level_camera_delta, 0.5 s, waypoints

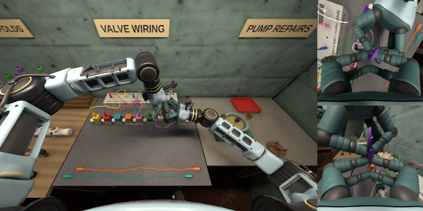R 8 389 319, -98 -4 21, 21 0 98, 3, tips 19 -10 107, 19 10 107, -19 5 109, -19 -5 109. L 8 375 313, 20 97 11, 31 4 -95, 6, tips 19 12 106, 19 -11 107, -19 -4 110, -19 4 110. Base. Head 0 49. Camera 591, 0 75 66, 100 0 0

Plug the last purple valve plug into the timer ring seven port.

R500500500500500500535t500479506i500517505m500522501r500478501 L500499500500500499494t500485486i500521477m500525468r500475468 B501500500
